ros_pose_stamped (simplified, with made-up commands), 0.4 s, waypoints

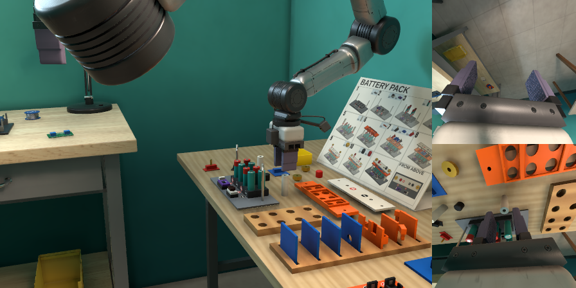R 135 -259 87, 0 0 -100, -51 86 0, 33. L 442 193 394, 0 0 -100, 0 100 0, 94. Base. Camera 56 836 439, 22 -94 -26, -97 -23 -1
right_pose: {position: {x: 0.1351, y: -0.2589, z: 0.0875}, orientation: {x: -0.263, y: 0.965, z: -0.002, w: 0.001}}
right_gripper: {position: 0.0331}
left_pose: {position: {x: 0.4418, y: 0.1929, z: 0.3943}, orientation: {x: 0.000, y: -1.000, z: 0.000, w: 0.000}}
left_gripper: {position: 0.0940}
base: {forward: 0.0000, left: 0.0000, turn_left: 0.000}

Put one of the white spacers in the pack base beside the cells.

right_pose: {position: {x: 0.1345, y: -0.2596, z: 0.0631}, orientation: {x: -0.263, y: 0.965, z: -0.002, w: 0.000}}
left_pose: {position: {x: 0.4418, y: 0.1929, z: 0.3942}, orientation: {x: 0.000, y: -1.000, z: 0.000, w: 0.000}}
